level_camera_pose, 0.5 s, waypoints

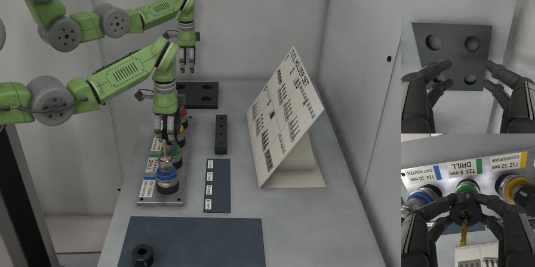R -111 687 1032, 0 100 1, 16 -1 99, 26, tips 20 -23 145, 18 18 145, -18 21 146, -18 -27 145. L -68 693 1526, -1 100 0, 4 0 100, 51, tips 18 34 147, 18 -34 147, -18 -34 147, -18 34 146. Base. Camera 812, -1 55 83, 100 3 0
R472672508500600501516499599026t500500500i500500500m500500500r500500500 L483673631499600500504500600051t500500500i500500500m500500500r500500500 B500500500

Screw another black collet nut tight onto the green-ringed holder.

R472672507500600500598500520011t499522491i500465481m501462480r500538483
